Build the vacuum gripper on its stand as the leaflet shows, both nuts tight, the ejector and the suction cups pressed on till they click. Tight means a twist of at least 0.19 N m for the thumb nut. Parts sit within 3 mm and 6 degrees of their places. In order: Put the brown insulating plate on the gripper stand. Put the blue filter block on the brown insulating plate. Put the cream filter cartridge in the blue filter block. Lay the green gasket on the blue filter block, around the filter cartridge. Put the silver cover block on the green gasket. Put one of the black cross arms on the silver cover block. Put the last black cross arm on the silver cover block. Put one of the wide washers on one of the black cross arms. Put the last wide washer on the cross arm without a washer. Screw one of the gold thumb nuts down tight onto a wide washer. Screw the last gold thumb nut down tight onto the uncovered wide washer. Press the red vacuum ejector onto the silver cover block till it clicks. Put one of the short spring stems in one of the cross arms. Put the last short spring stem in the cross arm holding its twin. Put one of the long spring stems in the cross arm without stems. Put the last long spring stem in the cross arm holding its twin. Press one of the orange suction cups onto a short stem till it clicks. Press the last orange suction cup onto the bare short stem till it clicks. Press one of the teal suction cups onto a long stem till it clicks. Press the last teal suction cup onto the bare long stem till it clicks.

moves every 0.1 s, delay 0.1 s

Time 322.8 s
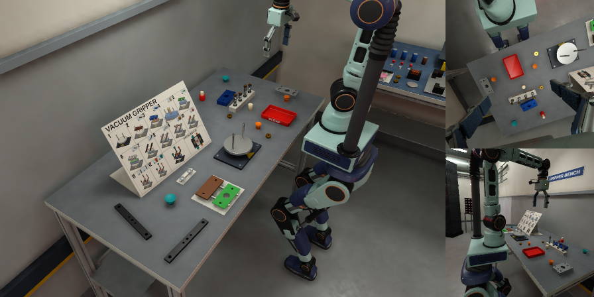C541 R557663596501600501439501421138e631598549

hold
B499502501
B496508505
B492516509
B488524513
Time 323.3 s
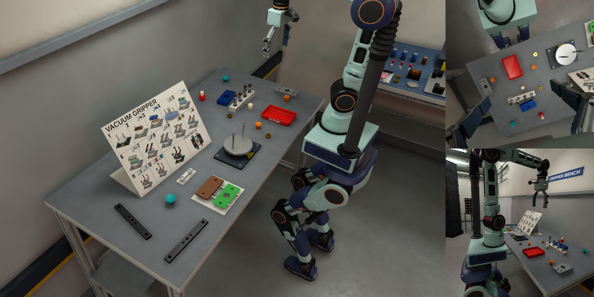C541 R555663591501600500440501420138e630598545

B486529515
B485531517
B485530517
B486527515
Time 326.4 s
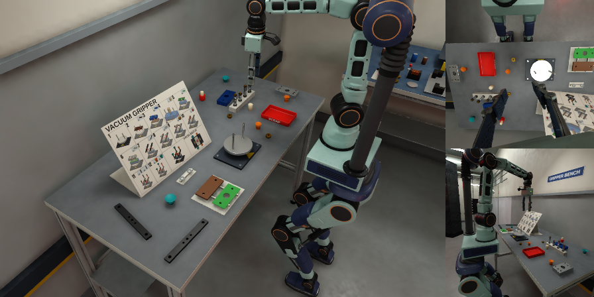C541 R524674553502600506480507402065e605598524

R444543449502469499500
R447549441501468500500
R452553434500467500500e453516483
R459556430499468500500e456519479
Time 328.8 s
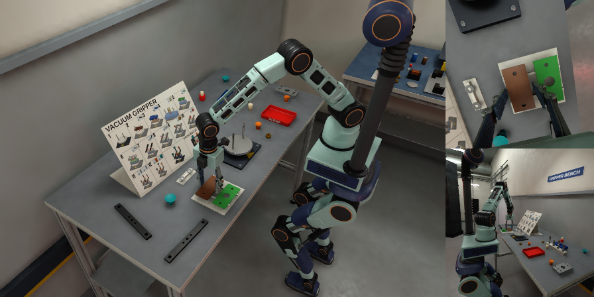C541 R487742477500600501585501447065e556624502

R500500500500500500460
R500500500500500500460
R500500500500500500460
R500500500500500500490
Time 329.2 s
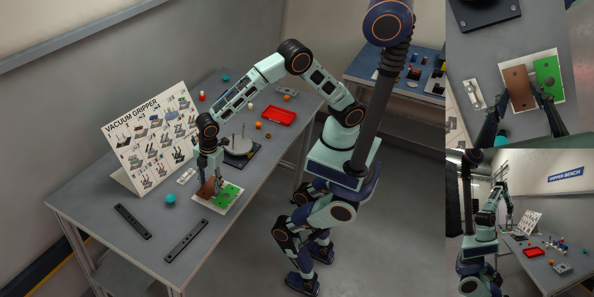C541 R487742477500600501585501447055e556624502

R500500500500500500490
R500500500500500500490
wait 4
R500486500
R501471502e513488501
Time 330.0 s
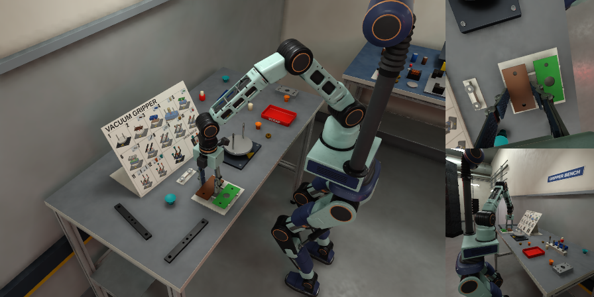C541 R487740477500600501585501447055e556623502

R504459508
R507455514
R512457525
R517465532
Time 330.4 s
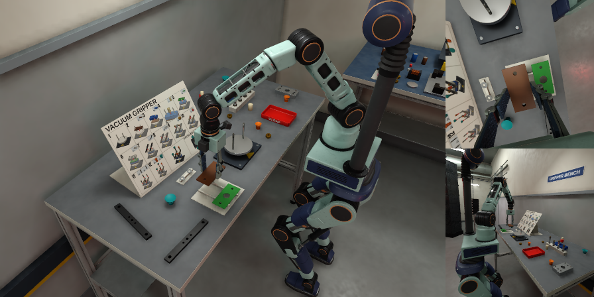C541 R490722483499600501585501447055e566614507

R521474539
R523480543
R524484545
R523486544
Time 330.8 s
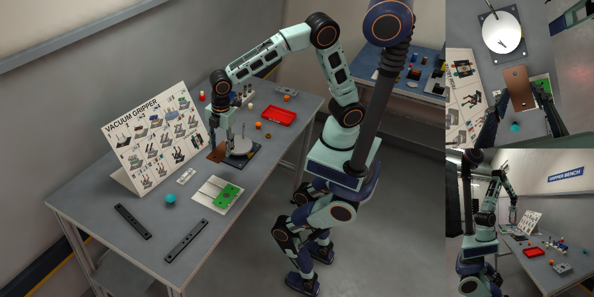C541 R500712501499600500585501447055e579606515

R523486543
R523486544
R523485544
R522487542
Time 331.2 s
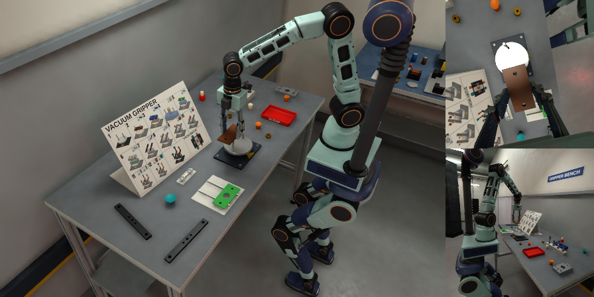C541 R511706520499600500585501447055e591601521

R518497534
R512508527
R505515515
R501516506
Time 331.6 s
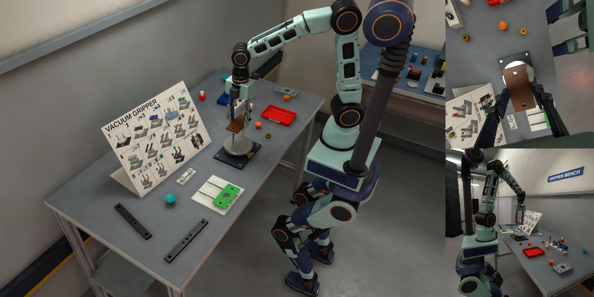C541 R516708532500600500585500447055e595600523

R500510501
hold
R500500500
hold
hold
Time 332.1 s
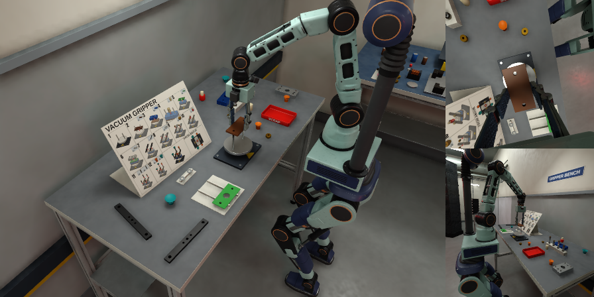C541 R516711532500600501585501447055e593601523

R499501500
R499503500
R500504500
R500504500
R500505500
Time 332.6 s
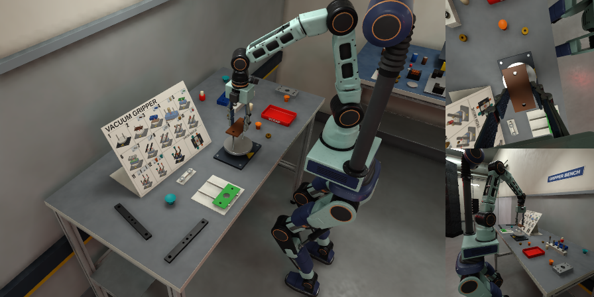C541 R516712532500600501585501447055e592601523

R500506500
R500504500
hold
hold
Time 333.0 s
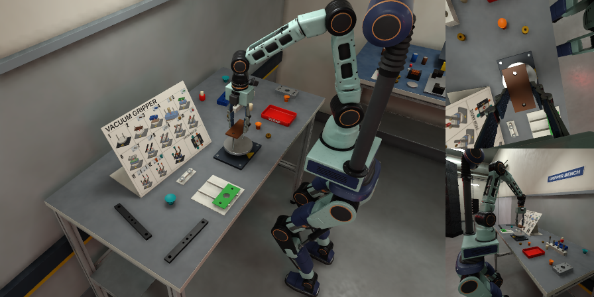C541 R516714532500600501585501447055e592601523

R500510500
R499521500
R499527500
R500527500
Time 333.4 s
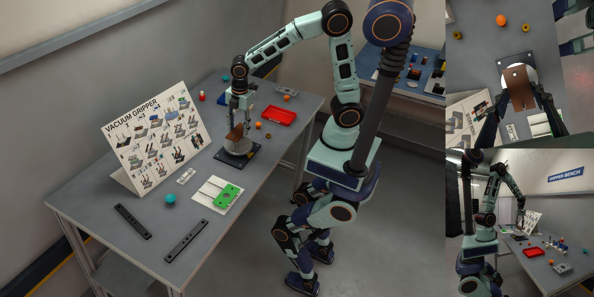C541 R516722532500600501585500447055e587602524

R500526501
R500524501500500501500e487505497
R500519500
R500511499
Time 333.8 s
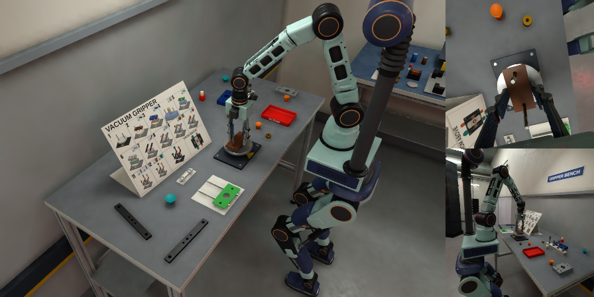C541 R516732532499600501585501447055e582605523

R500505500
R500501500500500500514
R500501500500500500513
hold
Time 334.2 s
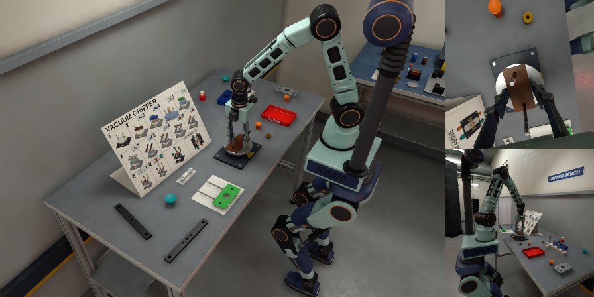C541 R516733532499600501585501447067e581605523

hold
hold
hold
R499486500
R499470500500500500508
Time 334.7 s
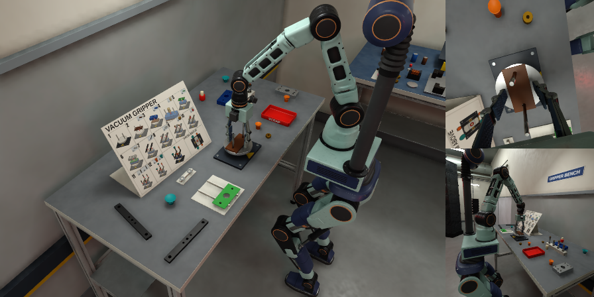C541 R516731532499600501585501447068e582604523

R500458503
R499452508500499500500
R498454520
R497462532
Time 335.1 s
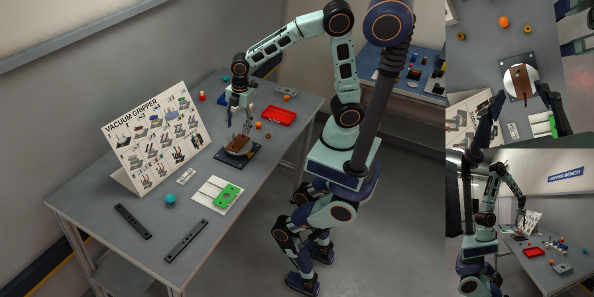C541 R515712536499600501585502448076e592601524

R496478543500499499500
R494492549500498499500
R492502553500498499500
R491507555500498500500
